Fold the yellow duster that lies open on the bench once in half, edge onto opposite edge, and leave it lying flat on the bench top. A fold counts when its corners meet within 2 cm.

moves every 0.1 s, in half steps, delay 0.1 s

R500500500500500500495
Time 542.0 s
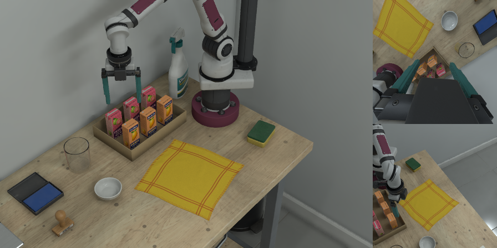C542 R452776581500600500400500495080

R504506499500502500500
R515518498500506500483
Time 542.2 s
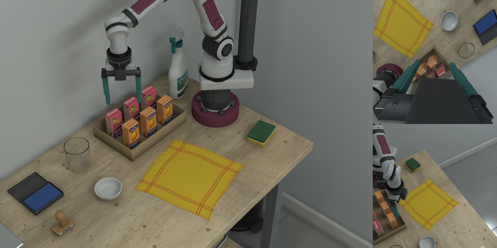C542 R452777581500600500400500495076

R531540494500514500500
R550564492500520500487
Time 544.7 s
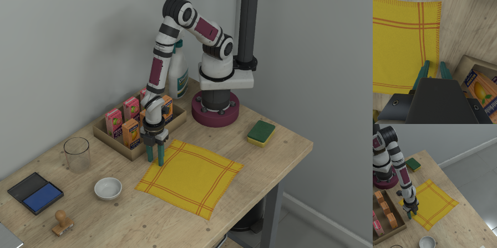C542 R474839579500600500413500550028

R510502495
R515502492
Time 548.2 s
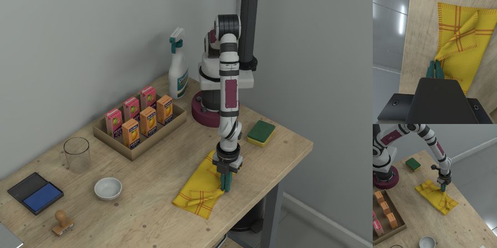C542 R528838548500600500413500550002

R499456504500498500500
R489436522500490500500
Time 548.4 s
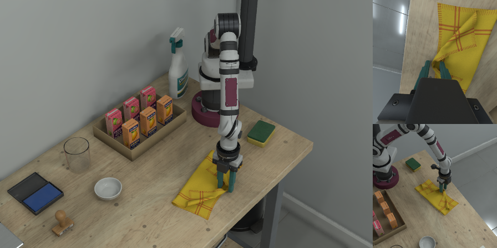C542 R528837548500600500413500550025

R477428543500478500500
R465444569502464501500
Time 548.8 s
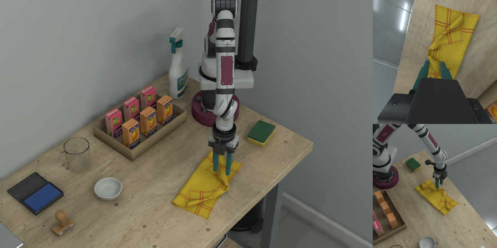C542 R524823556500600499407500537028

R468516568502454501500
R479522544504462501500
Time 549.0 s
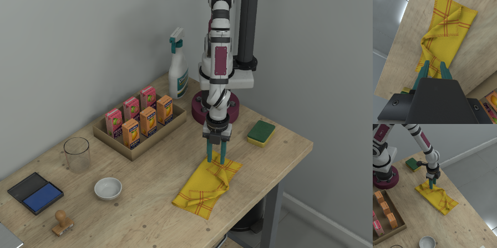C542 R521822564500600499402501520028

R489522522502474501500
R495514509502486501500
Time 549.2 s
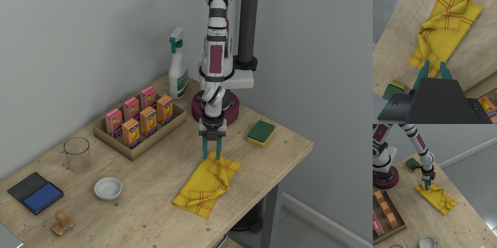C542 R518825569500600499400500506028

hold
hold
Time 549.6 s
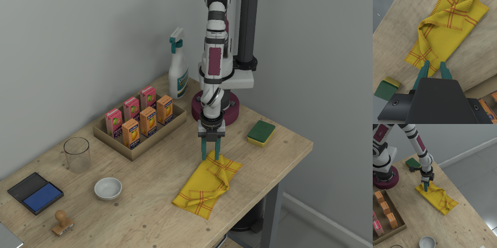C542 R517826570500600500400500500028

R498542501500504500500
R498552501500506500500
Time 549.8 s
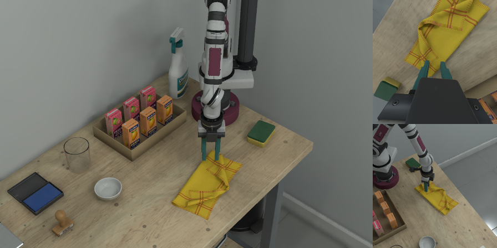C542 R517826570500600500400500500028

R498550499499506502500
R498538499499506502500
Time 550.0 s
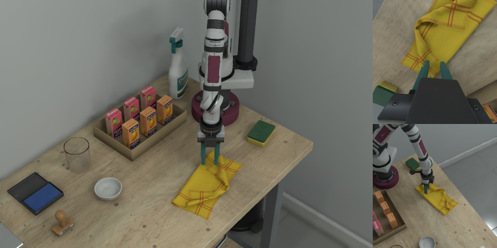C542 R517833570500600500400500502028

R500524500
R504510501500504500500
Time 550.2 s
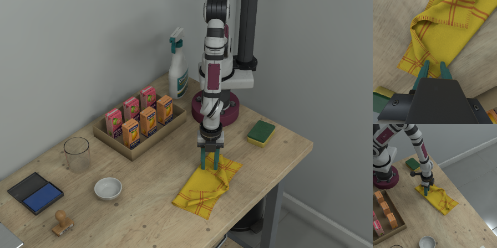C542 R517838570500600500400500504028

R508502500500502500490
R513504500500500500490
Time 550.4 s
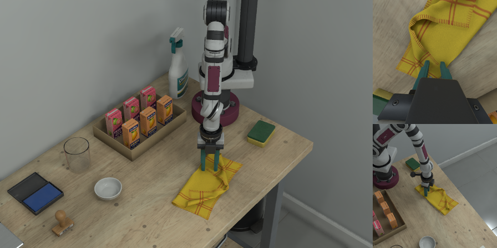C542 R517839570500600501400500505028

R517502499500500500490
R513502500500500500490
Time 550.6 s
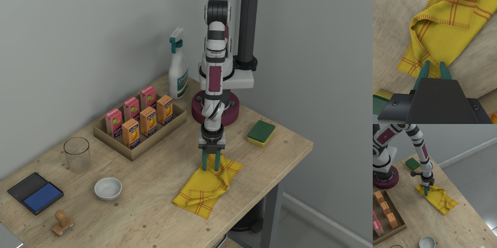C542 R518839570500600501400500506020

R504502499500500500491
R500502500500500500495
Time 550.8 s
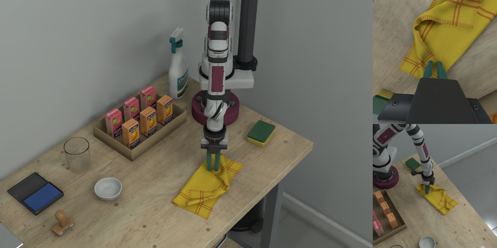C542 R520839570500600501400500506010

hold
hold
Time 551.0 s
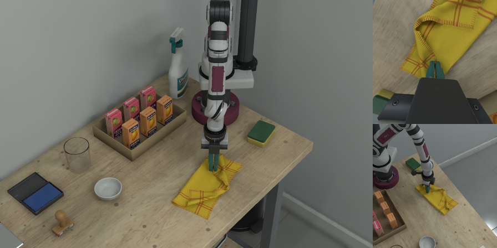C542 R520839570500600501400500506002

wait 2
R502492501500496500500
R510478503500492500500
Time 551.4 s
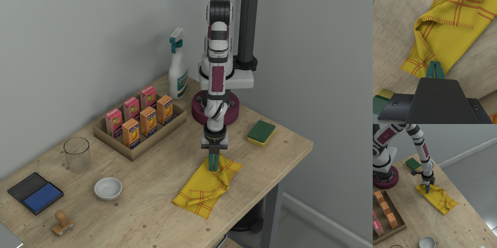C542 R520839570500600500400500506002

R532466505500484500500
R555462510500480500500
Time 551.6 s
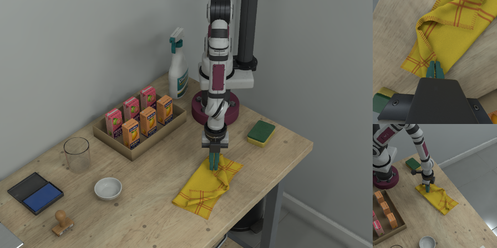C542 R521837570500600500400500503002

R574476511500476500500
R580496513501474498500
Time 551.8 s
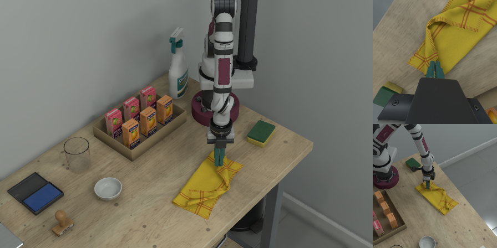C542 R524834571499600500400499498002

R566518511501474498500
R545530509499476498500
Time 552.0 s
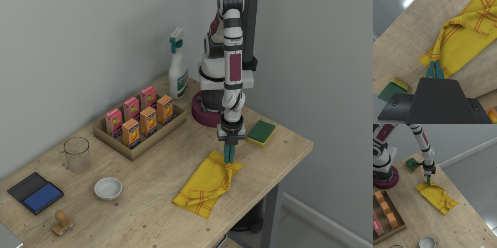C542 R532832572499600500401499489002

R526528503499482498500
R512520501501488498500
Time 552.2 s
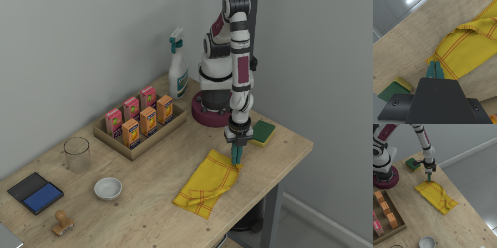C542 R539835573499600499402499478002

R502510501501494498500
hold
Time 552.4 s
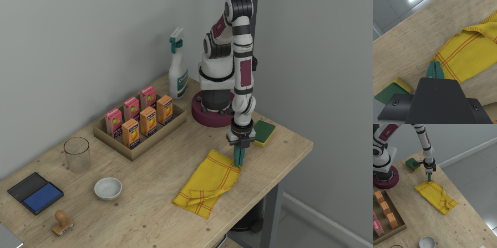C542 R540837573499600500403499474002

R500500500
hold
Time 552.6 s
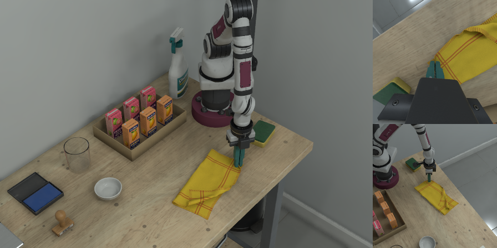C542 R540838574500600500404500473002

R500500500500500500526
R500498500
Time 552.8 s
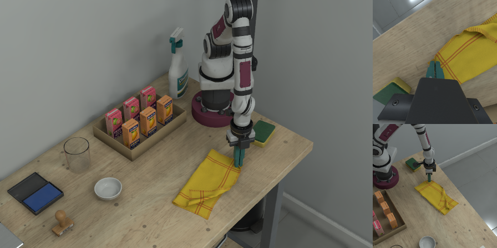C542 R540838574500600500404500473002

R500494500
R500480500
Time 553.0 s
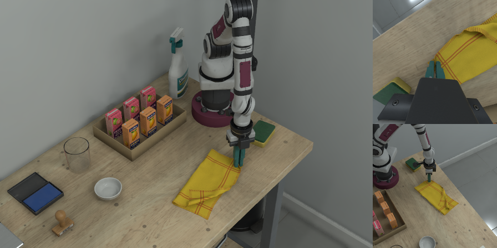C542 R540838574500600500404500473012

R498464499500502500500
R485448487500510500500
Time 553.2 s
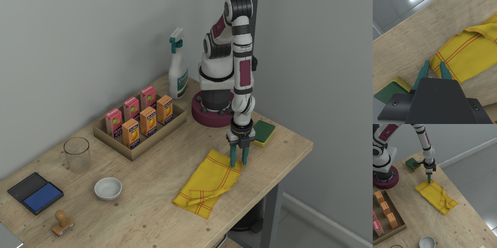C542 R540836574500600500404500473028

R467442476500522500500
R450450464500536500500
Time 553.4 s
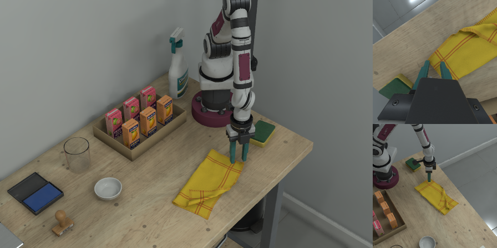C542 R539831573500600499403500476028

R438464457502548501500
R431478451502554501500
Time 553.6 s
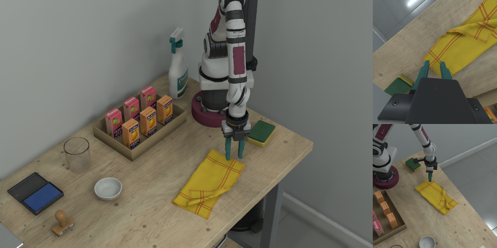C542 R535825569500600499401500487028

R429486450500556500500
R427494449499556502500
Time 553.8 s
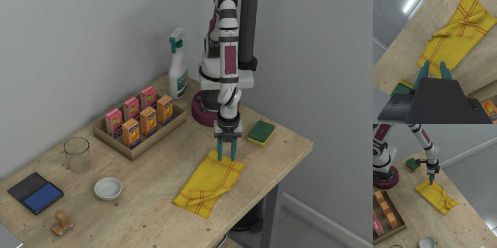C542 R528822565501600500400501506028

R425498449499556502500
R426504447499556502500
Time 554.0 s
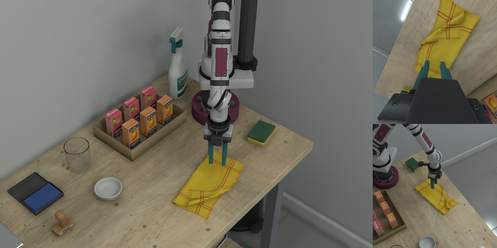C542 R521822559501600500403501525028

R429510450499554502500
R438516455499552502500
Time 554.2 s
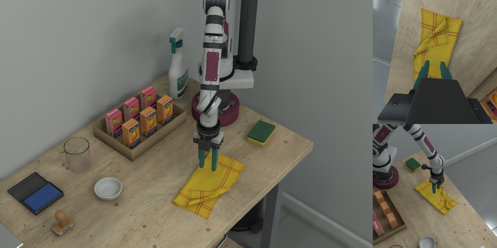C542 R513822554501600500410501544028

R450520464499548502500
R467520476499538502500
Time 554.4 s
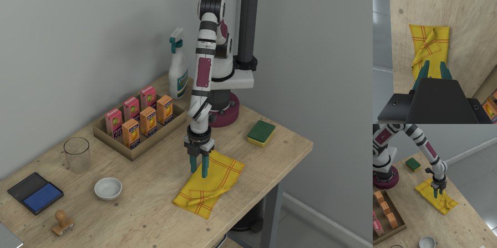C542 R508823551501600500417501556028

R483518487499526502500
R493510496499514502500
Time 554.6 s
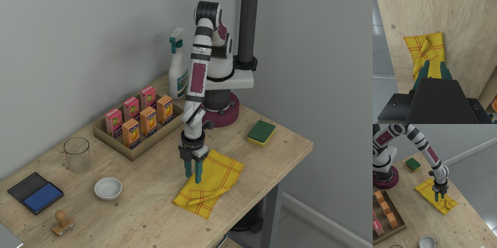C542 R503825547501600501427501568028

hold
hold
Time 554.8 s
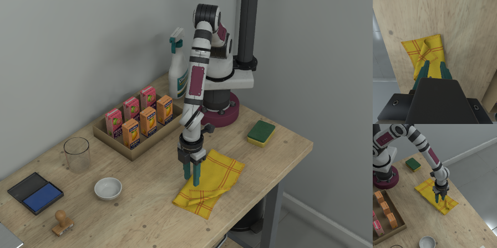C542 R502826546501600501433500574028

hold
R502520501
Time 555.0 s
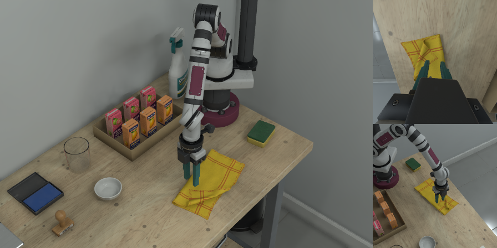C542 R502826546500600500433500574028

R503542503
R503552503500498500500
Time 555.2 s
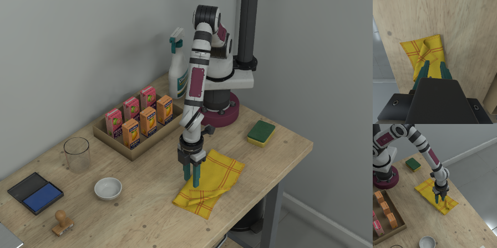C542 R502829546500600500433500575028

R501550502
R500538500498498501500
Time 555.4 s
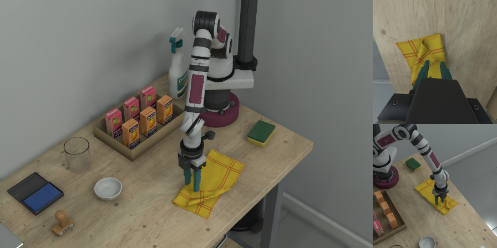C542 R503835547500600501433500574028

R500522500498498501500
R502510499
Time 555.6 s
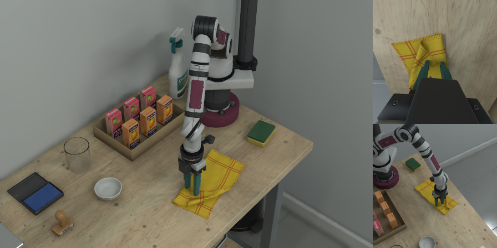C542 R502838547500600500432500574028

R506504495500500500490
R509502490500500500490
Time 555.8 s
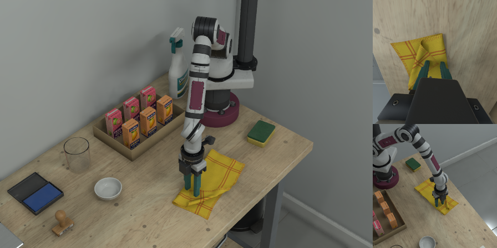C542 R503839547500600499432500573028

R512502489500500500490
R509502492500500500491
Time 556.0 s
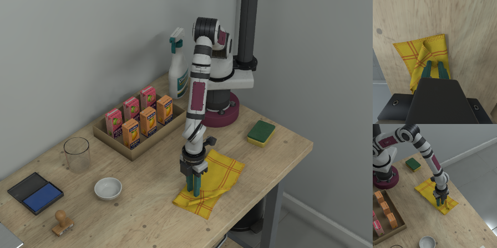C542 R504839545500600499432500573013

R503502497500500500494
hold
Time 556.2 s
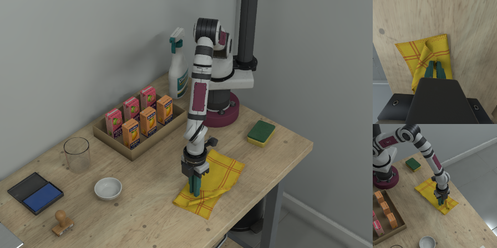C542 R505839545500600499432500573003

R500502500500500500495
hold
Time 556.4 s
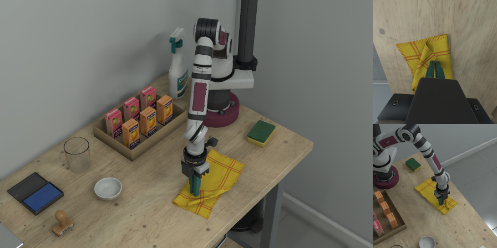C542 R505839545500600499432500573002

hold
R501490498500506500500
R503478490500512500500
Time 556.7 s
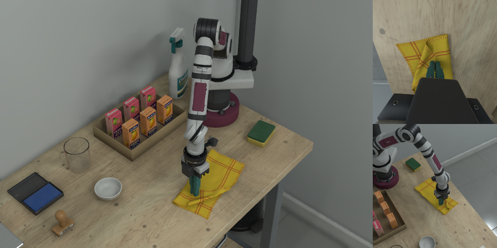C542 R505839545500600499432500573002

R514464467500522500500
R523460444500530500500
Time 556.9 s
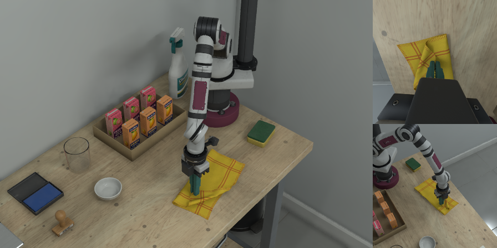C542 R505837544500600499434500575002

R530474427501534498500
R531498424501536498500
